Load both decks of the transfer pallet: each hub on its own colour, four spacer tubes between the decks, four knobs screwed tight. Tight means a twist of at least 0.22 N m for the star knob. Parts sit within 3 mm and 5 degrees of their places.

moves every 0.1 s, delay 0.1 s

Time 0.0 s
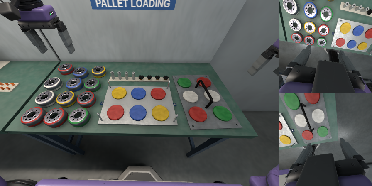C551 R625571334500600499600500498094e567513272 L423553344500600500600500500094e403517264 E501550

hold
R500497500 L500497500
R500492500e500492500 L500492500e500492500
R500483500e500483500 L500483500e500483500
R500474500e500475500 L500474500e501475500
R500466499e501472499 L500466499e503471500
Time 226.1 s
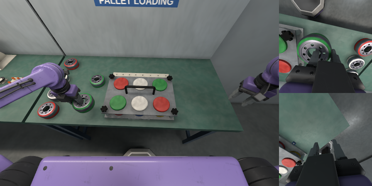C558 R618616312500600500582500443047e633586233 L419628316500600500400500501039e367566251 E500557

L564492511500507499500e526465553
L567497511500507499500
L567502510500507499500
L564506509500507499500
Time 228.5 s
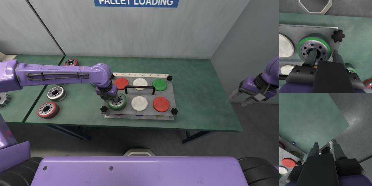C558 R618616312500600500582500443047e632586233 L460635323499600500401500516053e390551287 E500557

L486464502500489500500e489488483
L473470505500478500500e483492477
L459480509499467500500e478498473
L448490512499459500500e476503470
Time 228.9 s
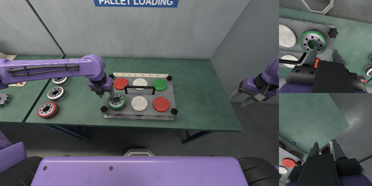C558 R618616312500600500582500443047e632586233 L455625324500600500400500501053e387547282 E500557

L441498513499454500500e475507469
L437503512500452501500e476511469
L437508512500451501500
R500500500 L438512512500451501500
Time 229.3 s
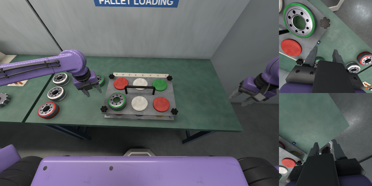C558 R618616312500600500582500443047e632586233 L437624328501600500412501452053e379549272 E500557

L438515512500451501500
L438514512500451501500
L437514512499451501500
L437513513499450501500e491513485
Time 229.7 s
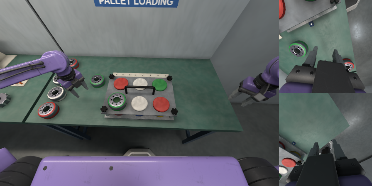C558 R618616312500600500582500443047e632586233 L417628333501600500450500414053e373554264 E500557

L438513513500450501500
L439514512500451501500
L440514512500451501500
L441514512500452501500
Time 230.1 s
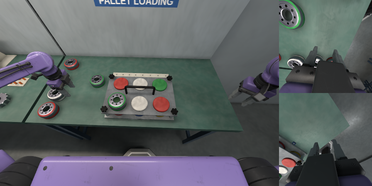C558 R618616312500600500582500443047e632586233 L397632337501600500503500400053e370558259 E500557

L441515511500452501500
L441516510500453501500
L444519509500457501500
L452521508500463501500e503505511
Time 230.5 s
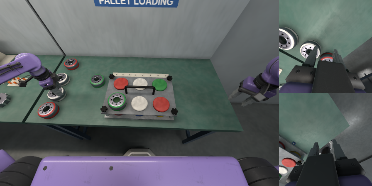C558 R618616312500600500582500443047e632586233 L378637341501600500554499416053e370558259 E500557

L463523506500472501500
L477522504500483501500
L487517502500492501500
L495510501
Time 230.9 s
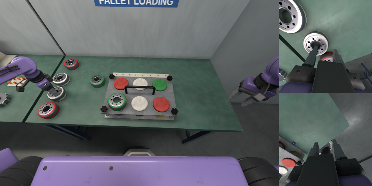C558 R618616312500600500582500443047e632586233 L366644343501600499577499436053e371560263 E500557

hold
hold
hold
L500506501
L499513502
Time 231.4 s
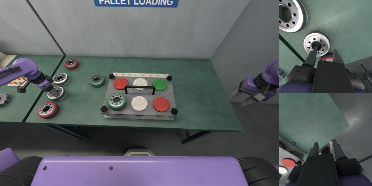C558 R618616312500600500582500443047e632586233 L365646343500600499577500437053e372560264 E500557

L499519503
L499522503
L500523502
L500522500
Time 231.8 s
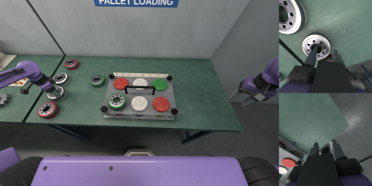C558 R618616312500600500582500443047e632586233 L365651344500600499577499437053e373561267 E500557

L500518500
L500514500
L500508500
hold
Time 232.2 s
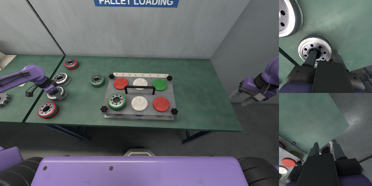C558 R618616312500600500582500443047e632586233 L365657344500600499577499437053e374563270 E500557

hold
L500500500501500500475
hold
hold
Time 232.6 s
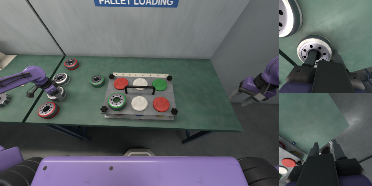C558 R618616312500600500582500443047e632586233 L365658344500600499577500437042e374563270 E500557

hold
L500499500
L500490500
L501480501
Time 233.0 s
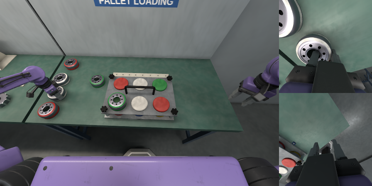C558 R618616312500600500582500443047e632586233 L365658344500600500577499437040e374563270 E500557

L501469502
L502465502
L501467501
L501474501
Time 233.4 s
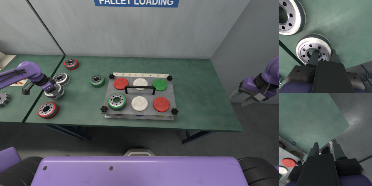C558 R618616312500600500582500443047e632586233 L365650344500600500577500437041e373561267 E500557

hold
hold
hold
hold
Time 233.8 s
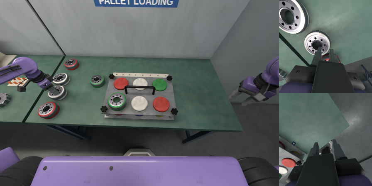C558 R618616312500600500582500443047e632586233 L365645344500600500577500437028e372559265 E500557

hold
L500500500
L500498500500500500524
L501492501e499501499
L501489502
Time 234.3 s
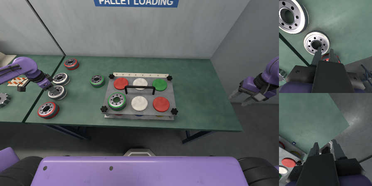C558 R618616312500600500582500443047e632586233 L365645344500600500577500437043e372559266 E500557

L502494502
L501502501
L500510501
L499511500
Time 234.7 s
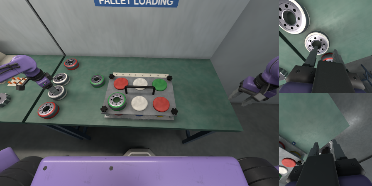C558 R618616312500600500582500443047e632586233 L365643345500600500577500437052e372559265 E500557

L499508500
hold
hold
hold
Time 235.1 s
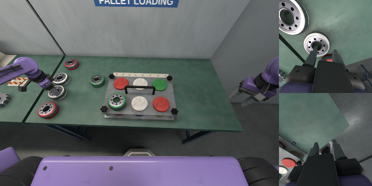C558 R618616312500600500582500443047e632586233 L365646345500600500577500437052e373559266 E500557

L500507500
L499514500
L498521500
L498524501
L498523501
